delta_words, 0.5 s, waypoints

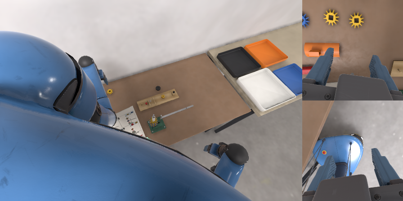R 329 750 72, 6 99 11, 88 0 -47, 70. L -342 751 512, -2 99 10, 98 -1 21, 70. Base. Camera 1748, 0 89 45, 100 0 0

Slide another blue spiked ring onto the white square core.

R right 0 L left 161 down 72 near 11 tipnear 1 ccw 12
